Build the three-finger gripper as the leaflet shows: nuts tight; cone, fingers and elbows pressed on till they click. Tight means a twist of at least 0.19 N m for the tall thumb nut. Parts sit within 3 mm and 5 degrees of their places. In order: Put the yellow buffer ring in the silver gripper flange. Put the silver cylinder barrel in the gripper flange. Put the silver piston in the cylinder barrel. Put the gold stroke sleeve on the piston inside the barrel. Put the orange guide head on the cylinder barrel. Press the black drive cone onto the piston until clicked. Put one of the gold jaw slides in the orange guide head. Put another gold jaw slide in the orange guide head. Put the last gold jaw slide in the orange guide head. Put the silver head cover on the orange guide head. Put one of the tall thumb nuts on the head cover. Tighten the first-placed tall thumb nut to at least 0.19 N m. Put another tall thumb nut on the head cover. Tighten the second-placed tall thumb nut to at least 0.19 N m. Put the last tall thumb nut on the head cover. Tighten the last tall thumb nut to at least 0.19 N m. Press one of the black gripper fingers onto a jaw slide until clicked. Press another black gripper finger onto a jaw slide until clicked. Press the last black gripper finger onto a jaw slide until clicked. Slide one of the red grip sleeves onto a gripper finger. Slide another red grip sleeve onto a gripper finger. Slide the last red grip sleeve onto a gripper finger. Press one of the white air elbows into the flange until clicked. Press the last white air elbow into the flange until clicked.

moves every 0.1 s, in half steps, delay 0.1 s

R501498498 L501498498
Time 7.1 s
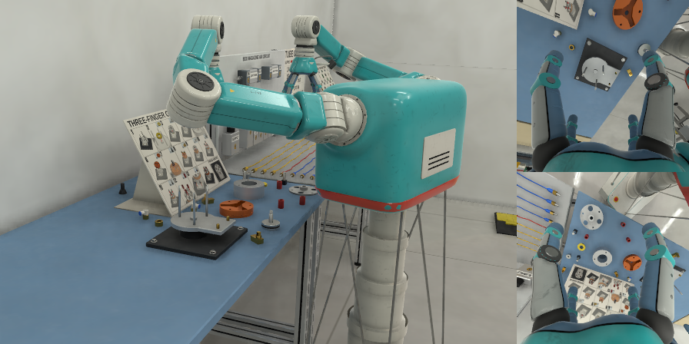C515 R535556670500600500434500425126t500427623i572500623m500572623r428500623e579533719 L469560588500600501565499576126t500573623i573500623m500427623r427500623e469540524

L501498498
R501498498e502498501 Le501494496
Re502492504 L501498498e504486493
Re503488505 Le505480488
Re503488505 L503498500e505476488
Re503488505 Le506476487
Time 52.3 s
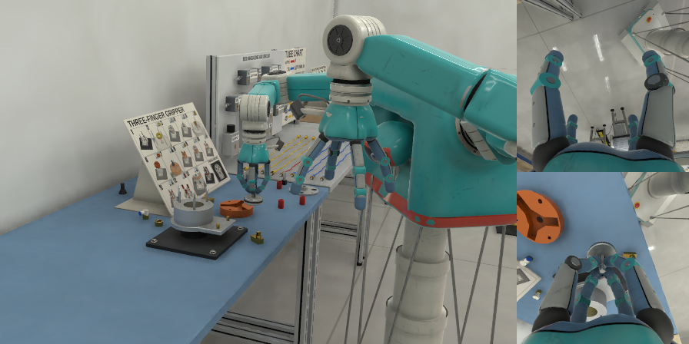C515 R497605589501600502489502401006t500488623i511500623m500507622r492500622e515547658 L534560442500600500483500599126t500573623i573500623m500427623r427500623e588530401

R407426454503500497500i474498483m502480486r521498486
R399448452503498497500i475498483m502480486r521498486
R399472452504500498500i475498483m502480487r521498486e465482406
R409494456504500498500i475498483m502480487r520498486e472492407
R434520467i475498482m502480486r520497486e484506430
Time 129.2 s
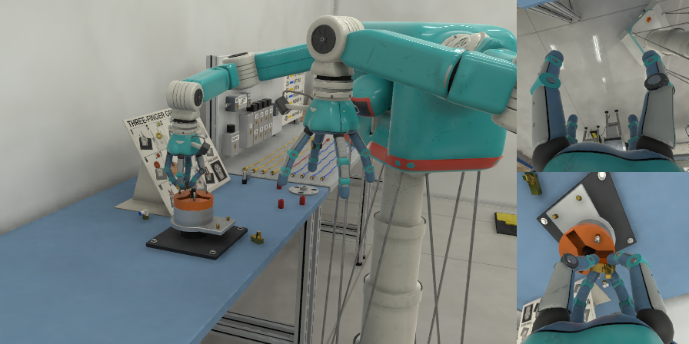C515 R456598569497600504401497511020t500484622i517500622m500517623r483500622e489534631 L529560454500600500477500597126t500573623i573500623m500427623r427500623e588521416

R506518502508500507500
R504514501
R502508501
R502504501
R503502500
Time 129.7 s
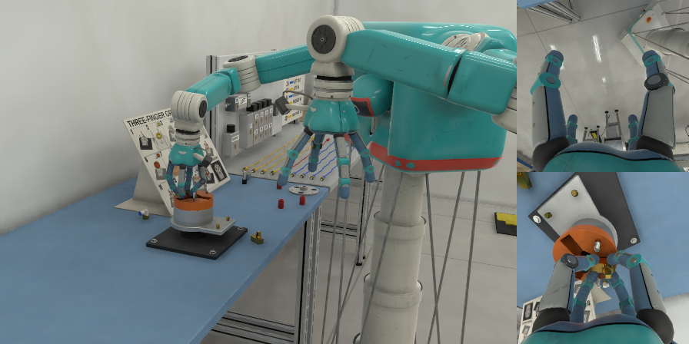C515 R456603569493599509401492511020t500484622i517500622m500517623r483500622e490537629 L529560454500600500477500597126t500573623i573500623m500427623r427500623e588521416

R503500497
R504496495497500497500
R501496498489500491500i480499489r521499488
R502496501482500487500
R503498500485498490500
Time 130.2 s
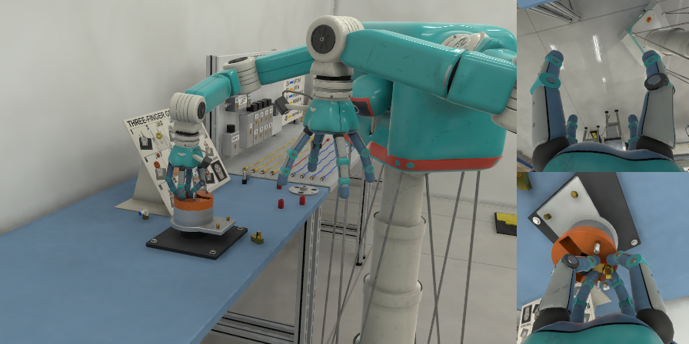C515 R456604569496600506401495511018t500486622i516500622m500516623r484500622e490538629 L529560454500600500477500597126t500573623i573500623m500427623r427500623e588521416

R503498500494498495500
hold
hold
Rt500507497i489500495m500489495r511500495
Rt500501500i499500500m500499500r501500500
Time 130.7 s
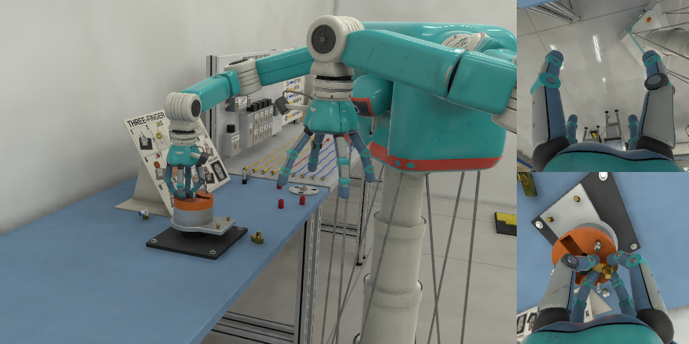C515 R456605569501600500401501511019t500484622i517500622m500517623r483500622e491539632 L529560454500600500477500597126t500573623i573500623m500427623r427500623e588521416

Rt500499500i501500500m500501500r499500500
Rt500498499i503500500m500503500r498500500
R501498498t500498499i503500499m500503500r497500499
Rt500496500i504500500m500505500r496500500
Rt500495500i505500500m500506500r495500500
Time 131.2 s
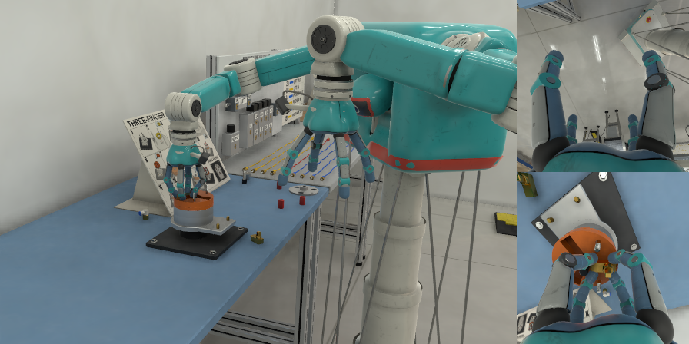C515 R456604569501600499401501511025t500481623i520500623m500519623r480500623e491539632 L529560454500600500477500597126t500573623i573500623m500427623r427500623e588521416

hold
Rt500498500i502500500m500505500
Rm500504501r498500501
R502492501
R502486501
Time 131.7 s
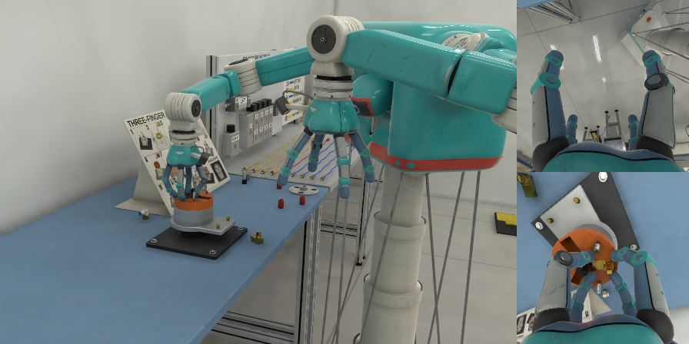C515 R457604569501600499401501511036t500476623i524500623m500525623r476500623e491539632 L529560454500600500477500597126t500573623i573500623m500427623r427500623e588521416

R502474501m500499500
R502460501m500498500r501500500
R502458501
R502468501m500498500
R502478501
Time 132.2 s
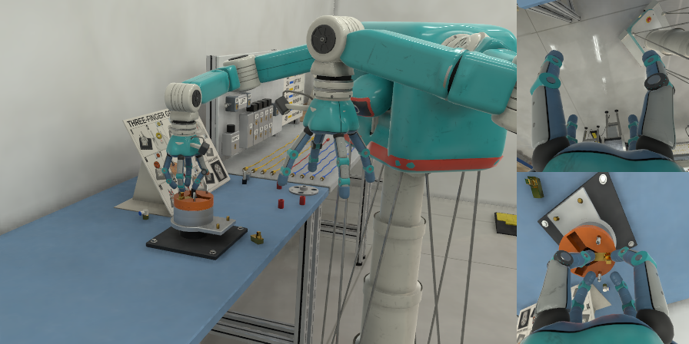C515 R457598569501600499401501511036t500476623i524500623m500525623r476500623e490536633 L529560454500600500477500597126t500573623i573500623m500427623r427500623e588521416

R500488500
hold
hold
hold
R507496514t500494500i506500500m500506500r494500500
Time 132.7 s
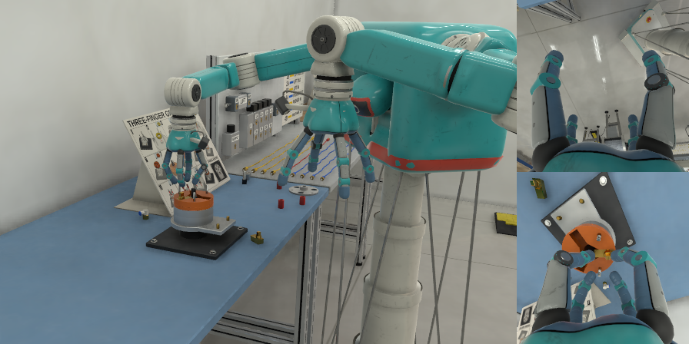C515 R456596569501600499401501511035t500476623i524500623m500524623r476500623e489534633 L529560454500600500477500597126t500573623i573500623m500427623r427500623e588521416

R514494530500498500500
R524490561502496501500
R535486585500494503500e512486593
R543486606500492503500e522478612
R547486617502492501500
